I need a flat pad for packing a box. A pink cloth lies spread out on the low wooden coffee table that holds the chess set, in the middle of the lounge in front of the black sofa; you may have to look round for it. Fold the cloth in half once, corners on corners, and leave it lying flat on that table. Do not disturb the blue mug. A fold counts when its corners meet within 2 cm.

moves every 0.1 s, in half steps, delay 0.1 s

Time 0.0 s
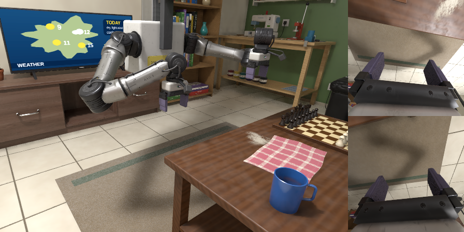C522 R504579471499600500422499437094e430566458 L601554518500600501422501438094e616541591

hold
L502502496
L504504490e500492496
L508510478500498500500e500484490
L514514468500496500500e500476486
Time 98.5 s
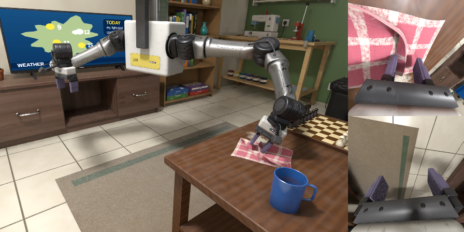C522 R374579523499600501415499553094e338566589 L585604440467593517418463543039e602523504

L500500498498500496500
hold
L500500500500500500491
hold
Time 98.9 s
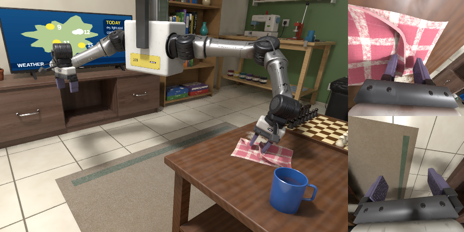C522 R374579523499600501415499553094e338566589 L585605440472595515416468544039e603522505

hold
hold
L500500500500500500490
L502502500
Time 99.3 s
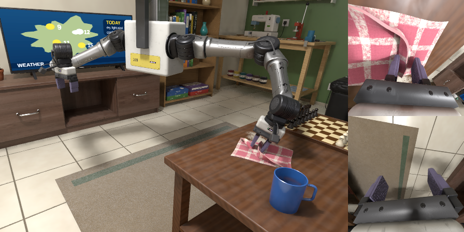C522 R374579523499600501415499553094e338566589 L585605440471595515416468544030e603522505

L504502500502500500479
L504502498
L504502498
L506502498
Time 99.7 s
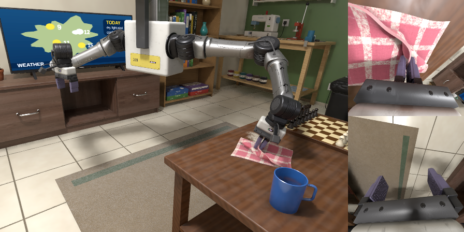C522 R374579523499600501415499553094e338566589 L586605440471595515416468543003e602523504

L506502498
L504502498
hold
hold
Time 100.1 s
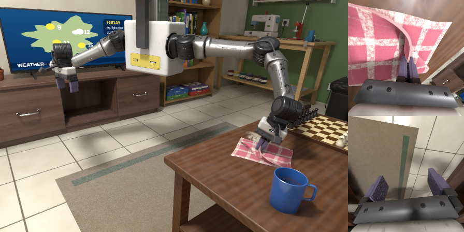C522 R374579523499600501415499553094e338566589 L587605439471595516416467543002e602523504

hold
hold
L498494498506492496500
L494488498514486492500
L492486496518482490500
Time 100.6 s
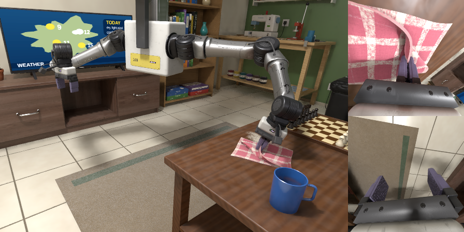C522 R374579523499600501415499553094e338566589 L586605439473595517414468539002e602523504

L490488494518480492500
L490490494516480492500
L490490494514480492500
L490490496514478494500
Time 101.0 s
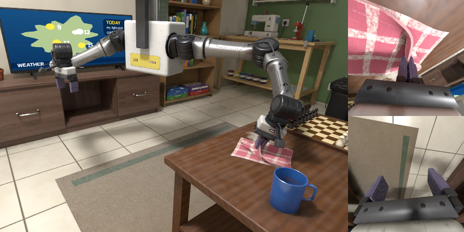C522 R374579523499600501415499553094e338566589 L584602438476594525407470523002e600524501

L490492496514478494500
L488492494512478494500
L488494494510476492500
L486494494510476490500
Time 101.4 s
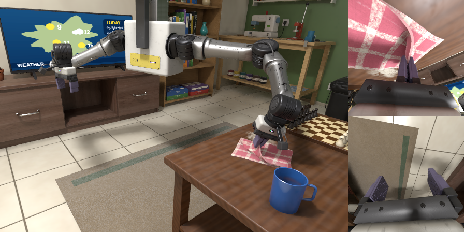C522 R374579523499600501415499553094e338566589 L582600437476592530404473505002e599525498

L486496494510476490500
L486496492510476488500
L486496492512476486500
L486496492512478486500
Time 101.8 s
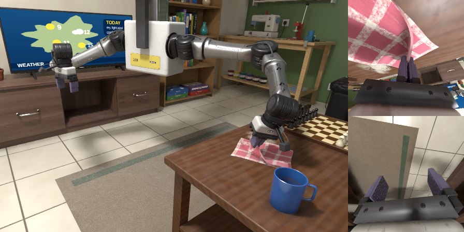C522 R374579523499600501415499553094e338566589 L579599436478592532403482486002e598526496

L486496492510478486500
L486498494508480486500
L488498494506480486500
L488500494504480486500
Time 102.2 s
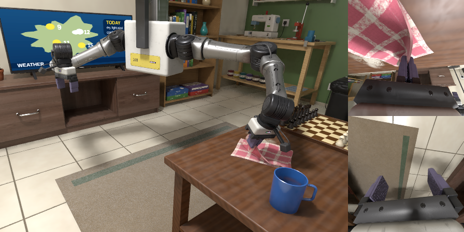C522 R374579523499600501415499553094e338566589 L576599434482592536405493470002e596527494

L490502494504480486500
L490504494504482486500
L490504494502482484500
L490504496500482482500
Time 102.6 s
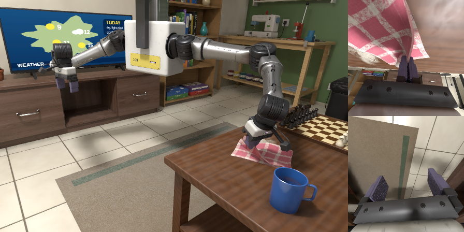C522 R374579523499600501415499553094e338566589 L574599433487592536410504457002e595528492

L490504496500482482500
L492506496502482482500
L490506496502484480500
L490506496502484480500
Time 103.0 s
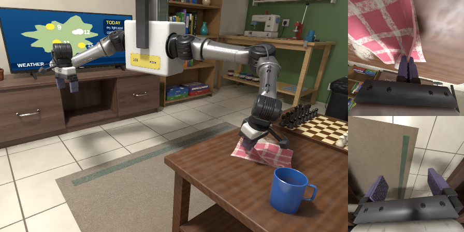C522 R374579523499600501415499553094e338566589 L572600432495593535418516446002e594528491

L492506496502484480500
L494506496504484480500
L494506496504484482500
L494506496506484482500
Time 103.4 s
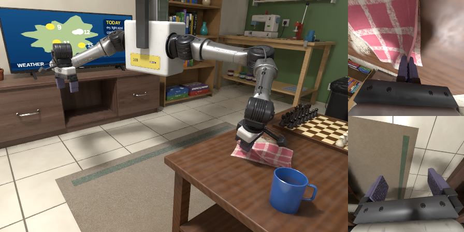C522 R374579523499600501415499553094e338566589 L570601431504593537428528437002e592530488

L494506496506484482500
L494506496506486480500
L496504496506486482500
L496504496506486482500
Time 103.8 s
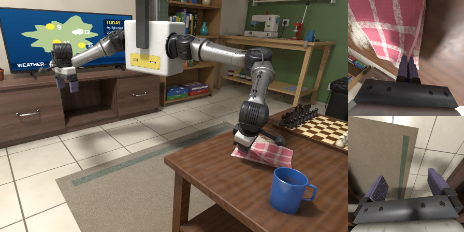C522 R374579523499600501415499553094e338566589 L569603430512590541440540431002e588532485

L496504498506486482500
L496506498506486480500
L496506498506486480500
L496506496506488482500
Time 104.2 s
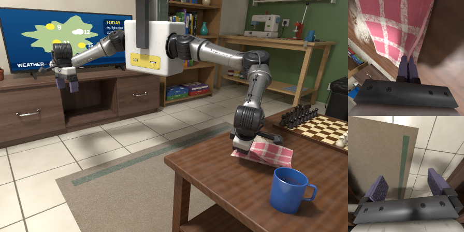C522 R374579523499600501415499553094e338566589 L568604430520586547453550427002e585535481

L498506496506488482500
hold
L500500500502498496500
hold
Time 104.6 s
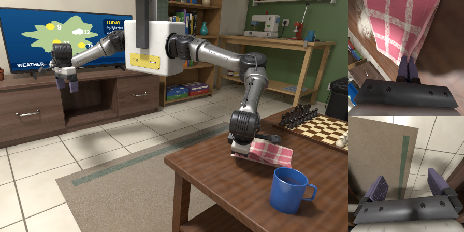C522 R373579523499600501415499553094e338566589 L568605429525582551463557426002e581537478

hold
L498502500510500496500
L494502498518498492500
L492502496522500490500
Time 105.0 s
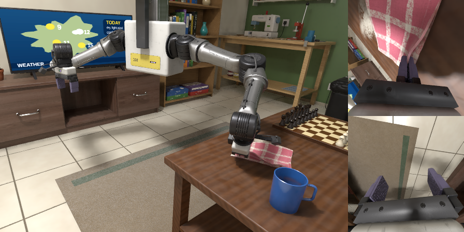C522 R374579523499600501415499553094e338566589 L568605429526579555464561429002e580537477

L494500496522500490515
L498500498514500492510
hold
hold
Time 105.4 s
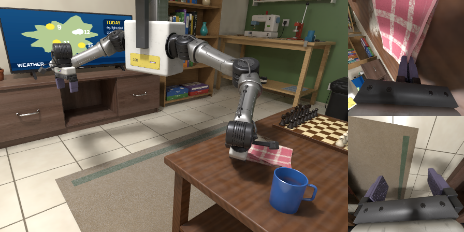C522 R373579523499600501415499553094e338566589 L567605429531571564469571437007e573541472

hold
hold
L498498500500500500508
L498496498
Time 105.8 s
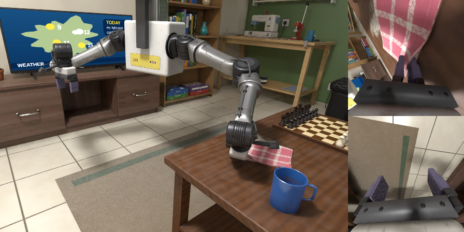C522 R374579523499600501415499553094e338566589 L567605429531571564469571437012e573541472

L498492496500500500512
L496488492
L494486488500500500515
L492486482
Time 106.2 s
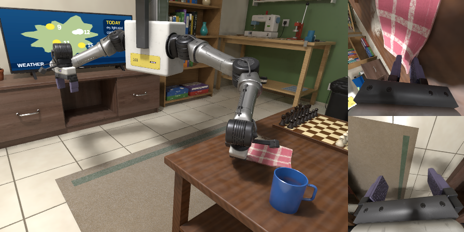C522 R374579523499600501415499553094e338566589 L566603428531571564469571437027e573541472

L490484480500500500505
L490474486494500504500
L492466494490500506507
L496466500486500506500
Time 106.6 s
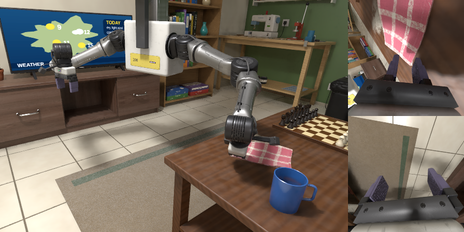C522 R373579522499600501415499553094e338566589 L564598424529573562468569435038e571540471

L494470502484500506506
L494474504484500508500
L494478506484500508507
L494480510482500508500
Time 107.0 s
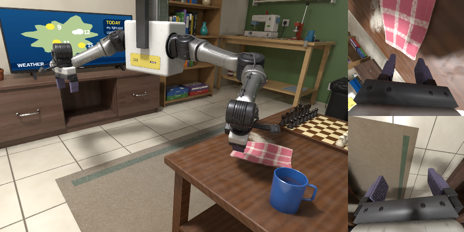C522 R374579523499600501415499553094e338566589 L563592425526581553464559428051e577536475

L494480512480500510508
L494480516480500510500
L494480520480500510507
L494482524478500512500
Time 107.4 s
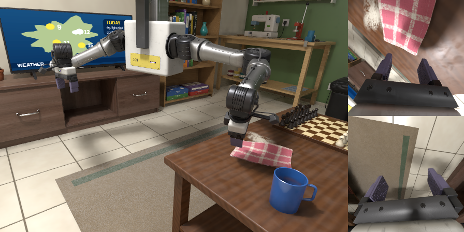C522 R374579523499600501415499553094e338566589 L562588428520589541461546420066e585532481

L494484526476500512508
L494486530476500512500
L494486534476498512509
L496488538476498512500
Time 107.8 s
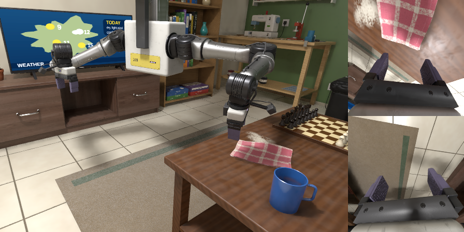C522 R374579523499600501415499553094e338566589 L560584434512596525457528414081e594527491

L496490540474500514509e543480566
L496494544472500514500
L494494542474500514500
L496498528484500508500
